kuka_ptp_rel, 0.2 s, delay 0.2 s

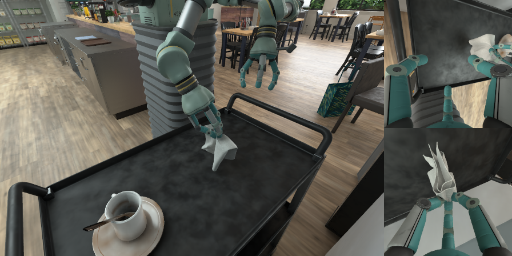R joints 104 -15 147 107 109 66 6, 555 -232 951, 47 27 -84, 56 64 52, 1, tips 0 -7 148, 9 6 148, -7 5 148. L joints 77 26 -85 106 -136 83 1, 515 4 1027, 23 -34 -91, 52 -75 41, 90, tips 0 53 147, 46 -26 147, -46 -26 147. Torso joints 490. Camera 862 -554 1279, -65 49 -57, 62 79 -2

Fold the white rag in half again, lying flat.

R: PTP_REL {A1 -3.32, A2 0.93, A3 -2.38, A4 -1.25, A5 0.34, A6 3.64, A7 -1.57}
R: GRIP(38.3)
L: PTP_REL {A1 0.06, A2 -0.01, A3 0.02, A4 -0.01, A5 0.05, A6 0.04, A7 -0.02}
L: GRIP(90.1)
